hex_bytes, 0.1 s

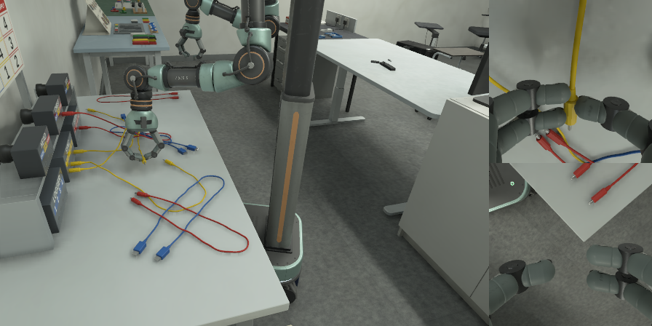R -217 413 1506, -9 100 0, -92 -8 38, 24, tips 0 -21 130, 12 20 130, -12 20 131. L -275 538 853, -1 96 -28, 92 12 38, 4, tips 0 12 130, 12 -8 130, -12 -10 131. Base. Camera 580, 2 53 85, 100 -5 0

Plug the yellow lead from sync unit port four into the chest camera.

800800800800800800CF68008008008008008008008008007E67D2753815809852FFF800800800800800800800800800800800800
